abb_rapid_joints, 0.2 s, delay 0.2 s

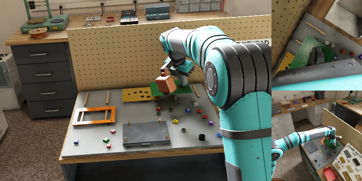R joints 17 24 82 -17 61 -123, 880 -319 838, 13 -32 -94, -93 -38 0, 5. Base. Camera -30 287 1412, 81 -34 -49, -42 -91 -6
MoveAbsJ [17.5,24.2,82.2,-17.3,61.2,-122.8], vmax, fine, tool0;
g_MoveTo 4.6;
Set_base [0.0,0.0,0.0];

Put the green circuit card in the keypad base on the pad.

MoveAbsJ [14.1,18.7,90.4,-18.2,59.7,-118.4], vmax, fine, tool0;
g_MoveTo 0.0;
Set_base [-0.2,0.0,0.0];
